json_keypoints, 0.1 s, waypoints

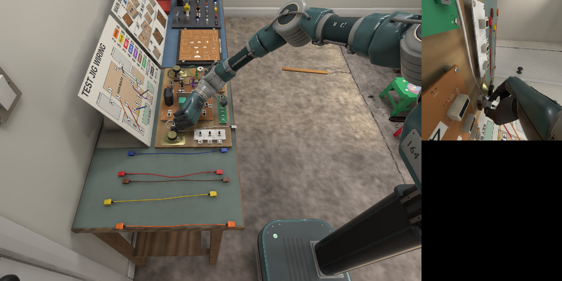R 586 -371 822, 81 8 -57, -2 99 11, 3, tips 16 34 124, 16 59 126, 6 45 63, -10 43 56, -22 42 51. Base. Camera 478 207 1550, -3 -57 -82, -100 3 1
{"arm": {"points": [488.0, -380.3, 891.2, 585.9, -382.6, 821.0, 585.6, -359.4, 823.6], "thumb": [16.1, 33.7, 124.2], "index": [15.6, 58.8, 126.0], "middle": [6.4, 45.2, 62.7], "ring": [-9.8, 43.2, 55.8], "little": [-22.1, 41.7, 51.0]}, "base": [0.0, 0.0, 0.000]}

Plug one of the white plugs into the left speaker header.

{"arm": {"points": [487.2, -380.4, 891.2, 585.1, -381.0, 821.1, 584.9, -361.1, 823.5], "thumb": [22.1, 51.1, 118.0], "index": [18.8, 41.1, 119.8], "middle": [6.4, 45.2, 62.6], "ring": [-9.8, 43.4, 55.5], "little": [-21.2, 40.8, 51.6]}, "base": [0.1, -0.3, 0.000]}
